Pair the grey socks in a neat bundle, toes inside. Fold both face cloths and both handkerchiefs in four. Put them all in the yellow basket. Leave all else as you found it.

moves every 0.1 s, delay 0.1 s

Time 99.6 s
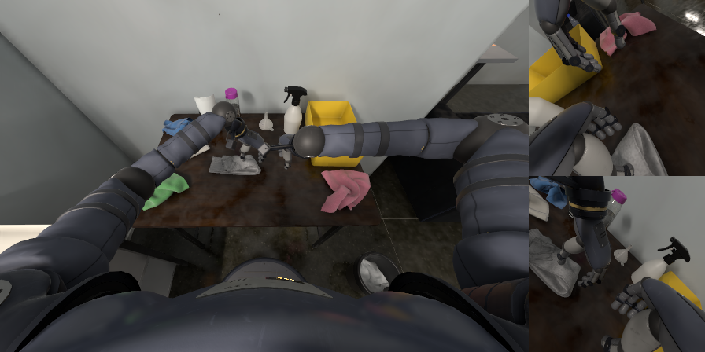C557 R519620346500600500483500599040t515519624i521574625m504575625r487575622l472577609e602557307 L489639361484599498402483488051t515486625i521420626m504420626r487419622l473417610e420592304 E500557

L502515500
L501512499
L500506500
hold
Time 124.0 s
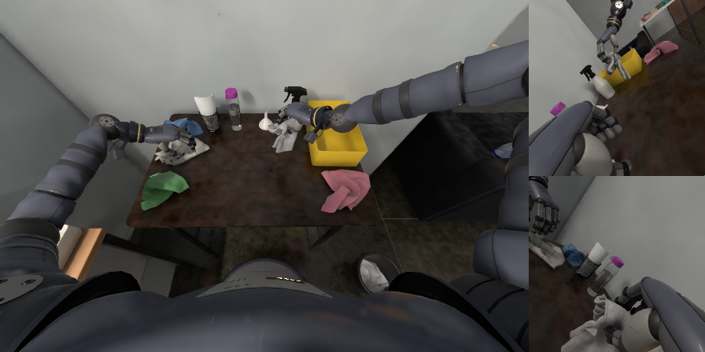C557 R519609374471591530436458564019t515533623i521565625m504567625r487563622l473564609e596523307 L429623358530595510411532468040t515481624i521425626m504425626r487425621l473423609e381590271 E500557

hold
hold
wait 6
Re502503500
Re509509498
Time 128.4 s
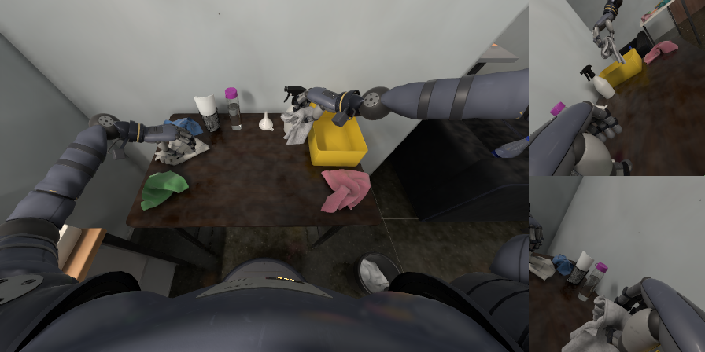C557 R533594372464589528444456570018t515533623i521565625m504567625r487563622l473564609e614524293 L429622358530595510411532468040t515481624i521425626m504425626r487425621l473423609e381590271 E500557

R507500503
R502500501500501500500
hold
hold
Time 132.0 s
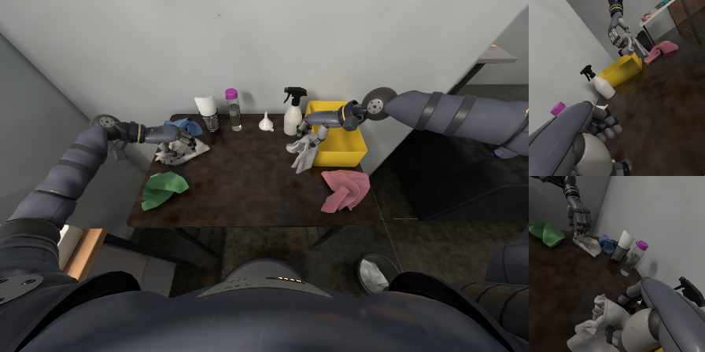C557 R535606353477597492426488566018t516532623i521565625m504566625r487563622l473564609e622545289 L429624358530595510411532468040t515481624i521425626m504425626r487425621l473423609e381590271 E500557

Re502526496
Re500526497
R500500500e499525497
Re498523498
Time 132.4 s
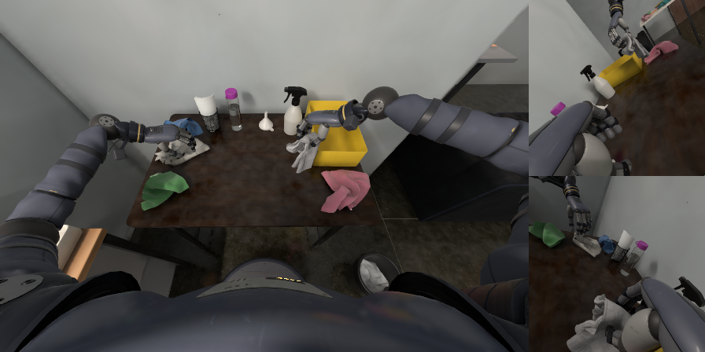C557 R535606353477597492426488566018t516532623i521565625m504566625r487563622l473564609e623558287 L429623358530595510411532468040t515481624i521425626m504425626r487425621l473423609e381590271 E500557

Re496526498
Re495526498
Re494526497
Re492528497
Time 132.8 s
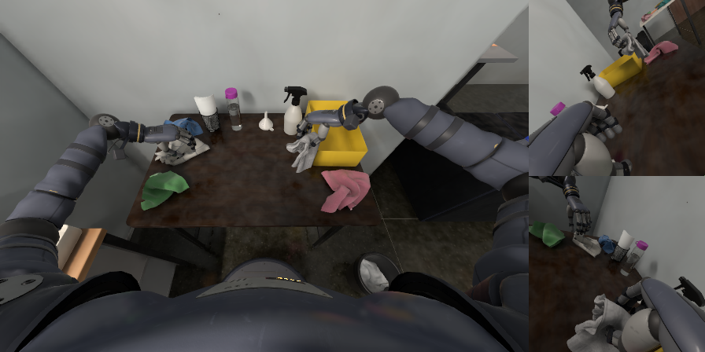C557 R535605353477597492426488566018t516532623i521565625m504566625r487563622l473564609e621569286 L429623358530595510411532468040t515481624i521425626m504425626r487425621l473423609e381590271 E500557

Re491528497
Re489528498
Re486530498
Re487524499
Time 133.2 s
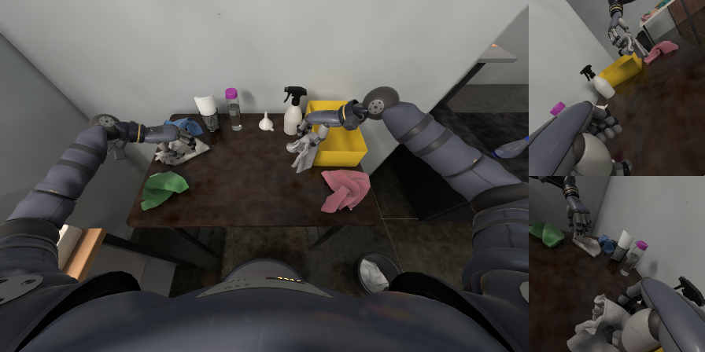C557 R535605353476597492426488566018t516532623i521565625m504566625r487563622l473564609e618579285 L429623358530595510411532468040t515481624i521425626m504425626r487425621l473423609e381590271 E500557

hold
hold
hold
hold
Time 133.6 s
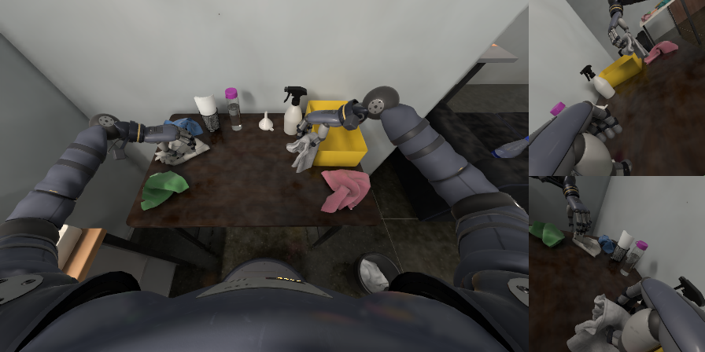C557 R535605353477597492426488566018t516532623i521565625m504566625r487563622l473564609e615585284 L429623358530595510411532468040t515481624i521425626m504425626r487425621l473423609e381590271 E500557

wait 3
R503496500501502499500
R507492501503505498500
R510488503505508496500
R513485505506510496500
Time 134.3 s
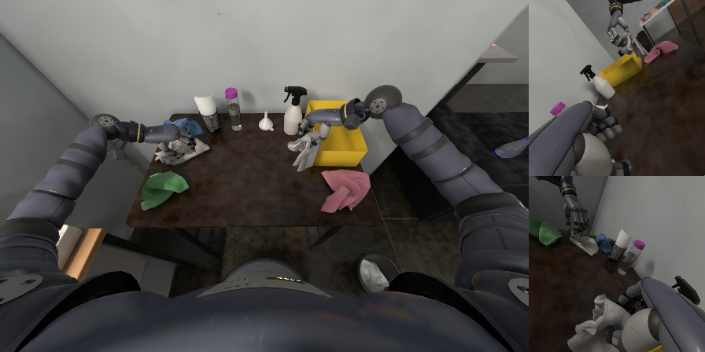C557 R537603353479598496429487569018t516532623i521565625m504566625r487563622l473564609e617583283 L429623358530595510411532468040t515481624i521425626m504425626r487425621l473423609e381590271 E500557

R515484507506511496500
R516485509506512496500
R517486511506512496500
R518488512506511496500
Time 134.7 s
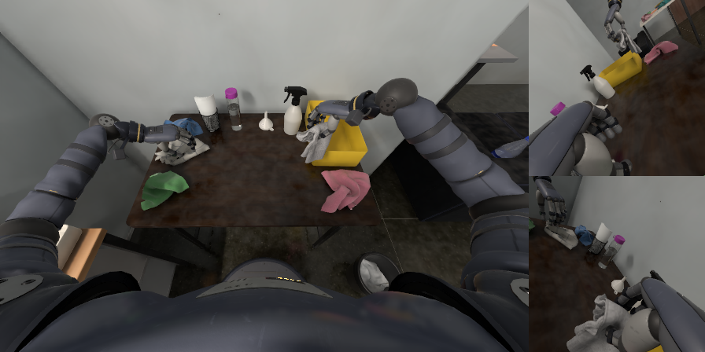C557 R543597357484598507439485578018t515533623i521565625m504566625r487563622l473564609e620580282 L429623358530595510411532468040t515481624i521425626m504425626r487425621l473423609e381590271 E500557

R519492514506511498500
R519495515505511499500
R521498517505511499500
R524500520505511500500
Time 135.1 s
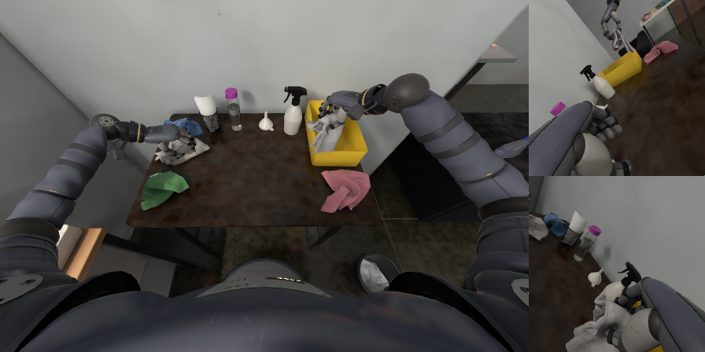C557 R553593364490598518455479587018t515533623i521565625m504566625r487563622l473564609e622579280 L429623358530595510411532468040t515481624i521425626m504425626r487425621l473423609e381590271 E500557

R526501523505511501500
R527500525505511501500
R527500528505511502500
R526500530505510502500
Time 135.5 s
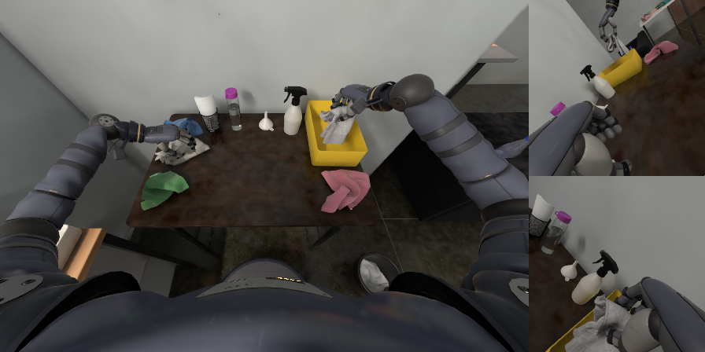C557 R563593373493596526468473591018t515533623i521565625m504566625r487563622l473564609e622579279 L429623358530595510411532468040t515481624i521425626m504425626r487425621l473423609e381590271 E500557

R523500532505509502500
R520500532505509501500
R515500532505508501500t501507499
R511501531505508501500
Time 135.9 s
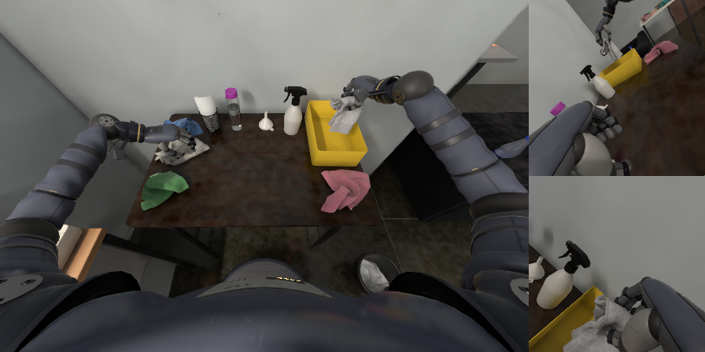C557 R575593390494594534484465592018t515533623i521565625m504566625r487563622l473564609e617581284 L429623358530595510411532468040t515481624i521425626m504425626r487425621l473423609e381590271 E500557

R508504531505507500500i500495499
R505508532504506500500m500497500r500498499l500499500
R504514532504506500500t502508498i500494499
R504517532504505500500
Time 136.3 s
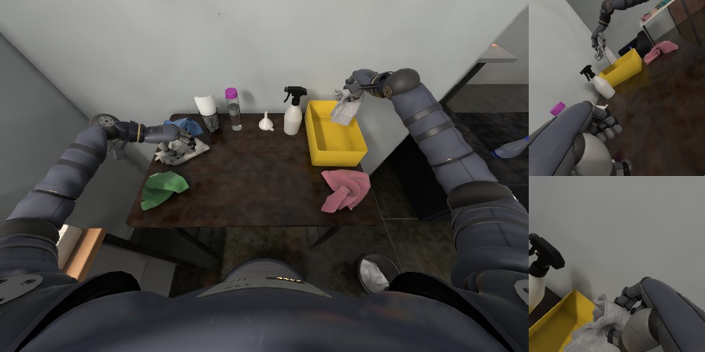C557 R579596404497591540493460591018t514533624i521565625m504566625r487563622l473563609e609584291 L429623358530595510411532468040t515481624i521425626m504425626r487425621l473423609e381590271 E500557

R503518531503504500500m500497499r500497500l500499500
R501517529503504500500t502509498
R500514523i499494499l500499500
R499510517502502499500l500499500
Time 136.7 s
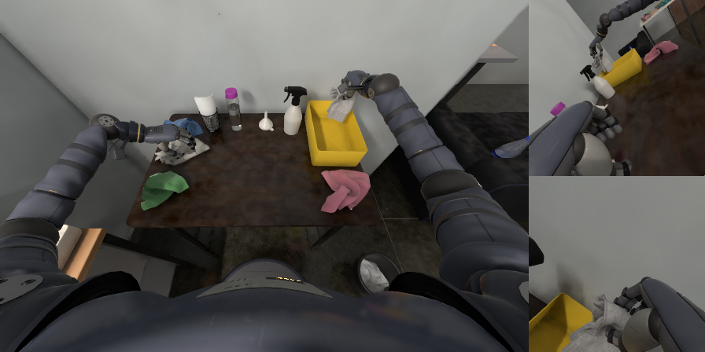C557 R580603416499590544499456590017t514533624i521564625m505565625r487561622l473562609e602585297 L429623358530595510411532468040t515481624i521425626m504425626r487425621l473423609e381590271 E500557

R499505509m500497499l500499500
Rt502510497i500493498m500496499r500497499l500499500
Rl500499500
hold
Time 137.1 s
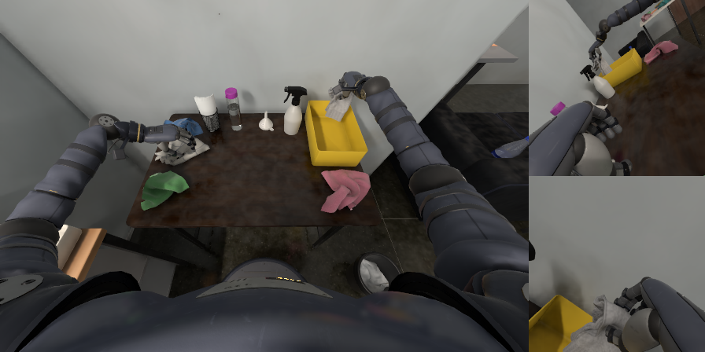C557 R580606421501589545500455589017t514533624i521564626m504565625r487561622l473561609e598585300 L429623358530595510411532468040t515481624i521425626m504425626r487425621l473423609e381590271 E500557

hold
hold
hold
hold
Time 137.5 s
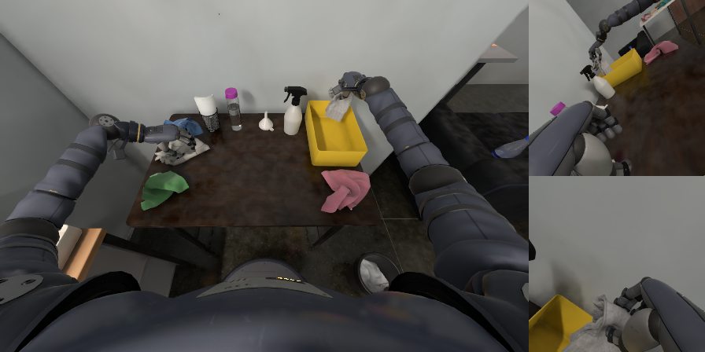C557 R580606421501589545500455589016t514533624i521564626m504565625r487560622l472561609e598585300 L429623358530595510411532468040t515481624i521425626m504425626r487425621l473423609e381590271 E500557

hold
hold
hold
hold
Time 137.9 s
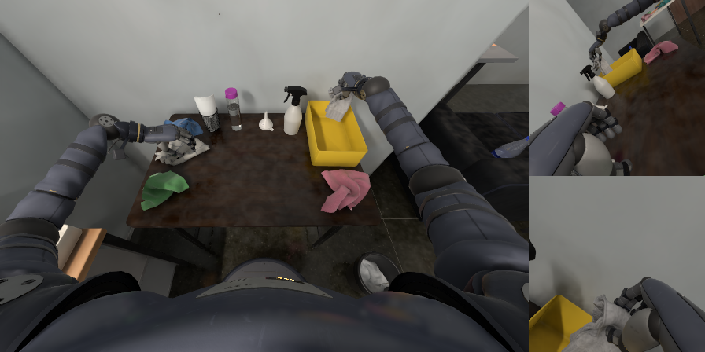C557 R580606421501589545500455589016t514533624i521564626m504565625r487560622l472561609e598585300 L429623358530595510411532468040t515481624i521425626m504425626r487425621l473423609e381590271 E500557

hold
hold
R500502505501500501500
R500505510
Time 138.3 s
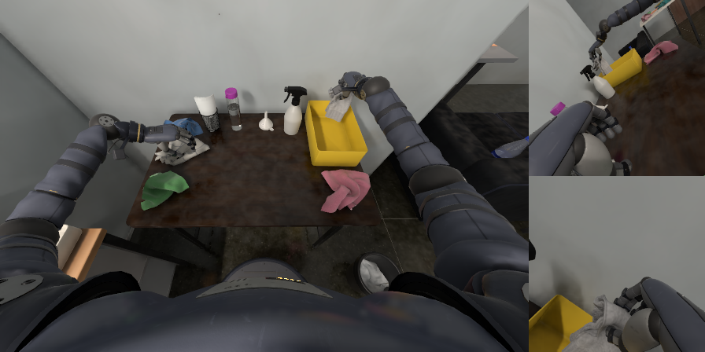C557 R580606421501589545500455589016t514533624i521564626m504565625r487560622l472561609e598585300 L429623358530595510411532468040t515481624i521425626m504425626r487425621l473423609e381590271 E500557

R500509513501500500500
R499513515502501500500
R500515515502501501500
R499517512502500501500
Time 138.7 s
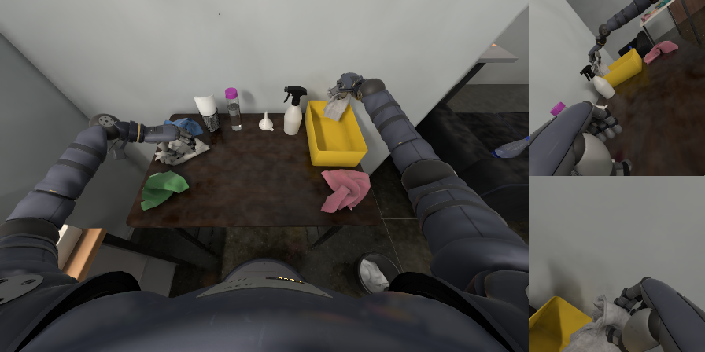C557 R580610426500588547500453588016t514533624i521564626m504565625r487560622l473561609e593584303 L429623358530595510411532468040t515481624i521425626m504425626r487425621l473423609e381590271 E500557

R500519508
R500521504
R500521501
R500521498
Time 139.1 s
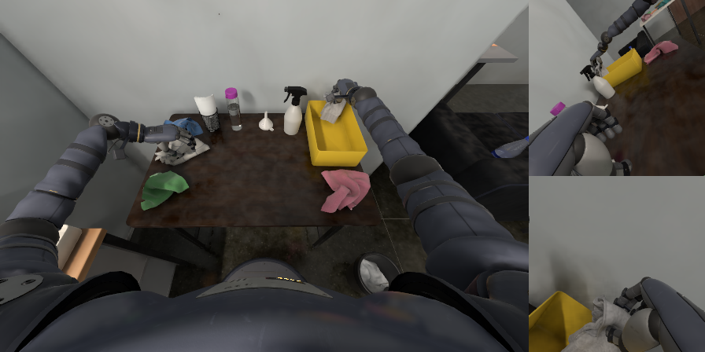C557 R580619430499588548501452588016t514533624i521564626m504565625r487560622l473561609e587584306 L429623358530595510411532468040t515481624i521425626m504425626r487425621l473423609e381590271 E500557

R500516493
R500511487498500500500
R501509480497500500500
R500508476497500500500
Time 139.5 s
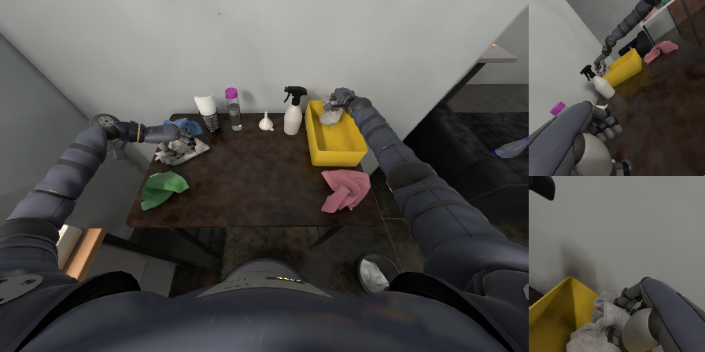C557 R580626427499588547501453588016t514533624i521564626m504565625r487560622l473561609e588588304 L429623358530595510411532468040t515481624i521425626m504425626r487425621l473423609e381590271 E500557

R501509476496500500500e518511482
R500510479496500500500
R500513482496500500500
R500514483495500500500
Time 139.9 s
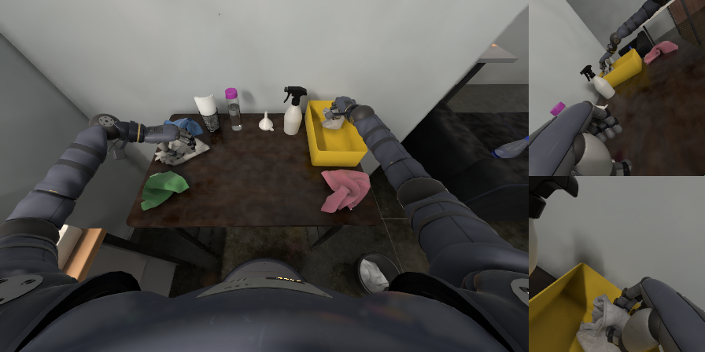C557 R579631416500591542500458591016t514533624i521564626m504564625r487560622l473561609e596595295 L429623358530595510411532468040t515481624i521425626m504425626r487425621l473423609e381590271 E500557

R500514484495500500500
R499515485495500500500
R500516487495500500500
R500515489496500500500
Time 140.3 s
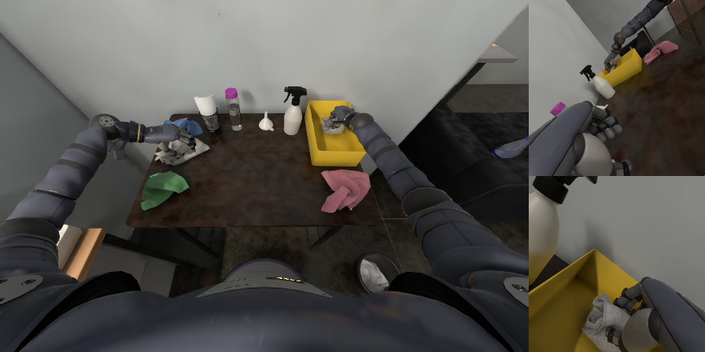C557 R579638409500594535500465594016t514533624i521563625m504564625r487560622l473561609e598597291 L429623358530595510411532468040t515481624i521425626m504425626r487425621l473423609e381590271 E500557

R500512492497500500500
R500510494497500500500
hold
hold
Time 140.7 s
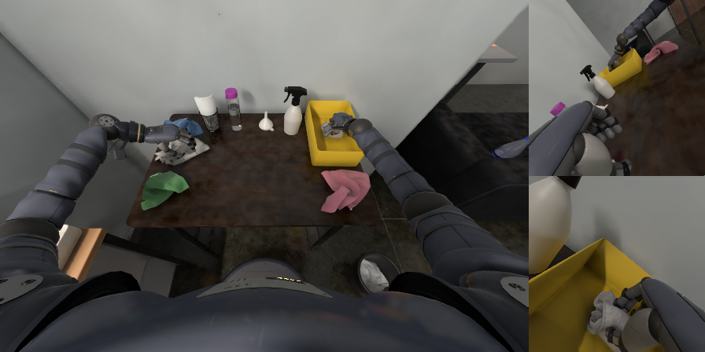C557 R579642406500595531500469595016t514532624i521563625m504564625r487560622l473561609e598598290 L429623358530595510411532468040t515481624i521425626m504425626r487425621l473423609e381590271 E500557

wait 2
R501502502
R501502506
R500502509499501500500
R501503511
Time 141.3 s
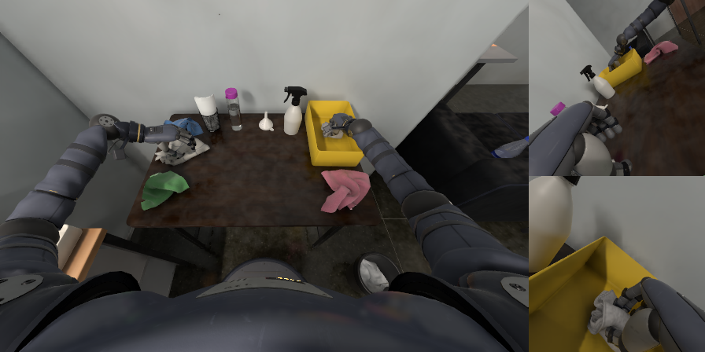C557 R579643407500595531500469595016t514532624i521563625m504564625r487560622l473561609e597597291 L429623358530595510411532468040t515481624i521425626m504425626r487425621l473423609e381590271 E500557

R501504513499500500500
R501504514
R501504515
R501505515
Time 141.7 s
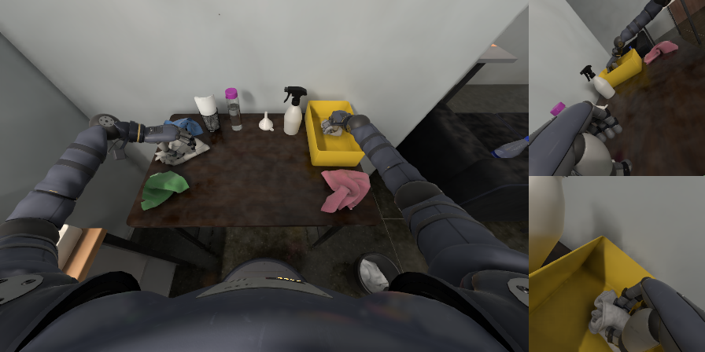C557 R580643413500596530501470596016t515532624i521563625m504564625r487559622l473561609e592594298 L429623358530595510411532468040t515481624i521425626m504425626r487425621l473423609e381590271 E500557

R501505514
R501505512
R501505509
R501505507
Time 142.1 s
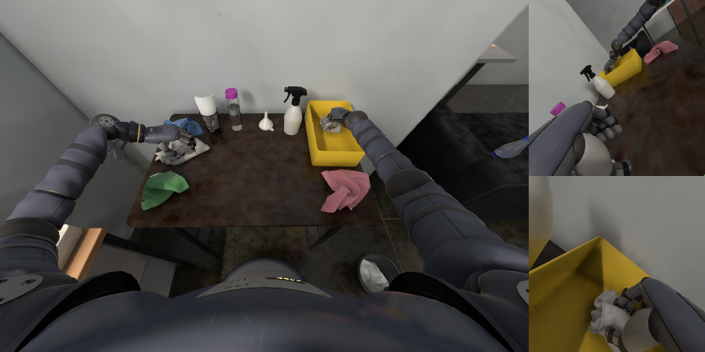C557 R580644419500595530501470595016t515532624i521563625m504564625r487559621l473561609e586590304 L429623358530595510411532468040t515481624i521425626m504425626r487425621l473423609e381590271 E500557

hold
hold
hold
hold
hold
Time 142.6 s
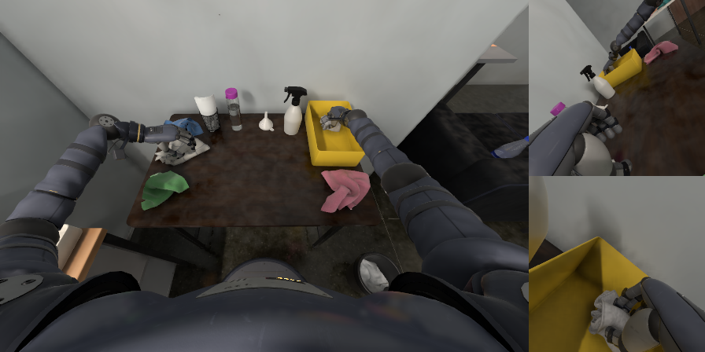C557 R581644420500595530501470595016t515532624i521563625m504564625r487559621l473561609e585589305 L429623358530595510411532468040t515481624i521425626m504425626r487425621l473423609e381590271 E500557

R500501501
hold
hold
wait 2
R500505499
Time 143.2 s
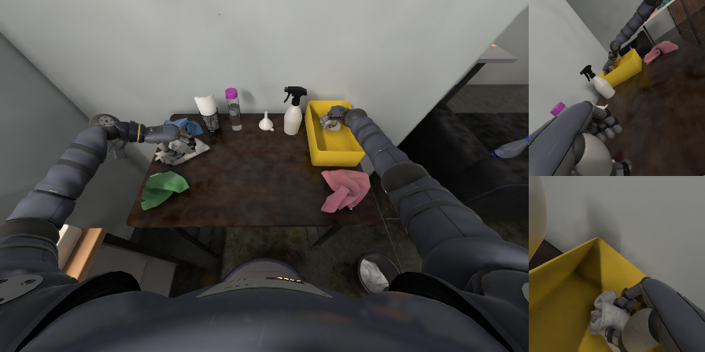C557 R581644420500595530501470595016t515532624i521563625m504564625r487559621l473561609e585589305 L429623358530595510411532468040t515481624i521425626m504425626r487425621l473423609e381590271 E500557

R500506499
R500506499499500501500
R500505500
R500505500499500500500t501507498i500496499m500499500r500501500l500502500
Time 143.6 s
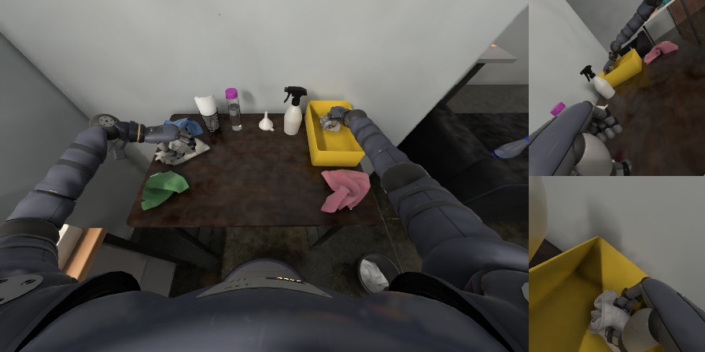C557 R581644420500595530501470595017t515532624i521563625m504564625r487559621l473561609e585589305 L429623358530595510411532468040t515481624i521425626m504425626r487425621l473423609e381590271 E500557

Rt500499500i500501500m500502501r500506500l500506500
Rt500491500i500508500m500507501r501510500l499512500
R500504500t500495500i500504500m500503500r501508500l500507500
R499503500t500488500i500512500m499511500r501514500l500512500
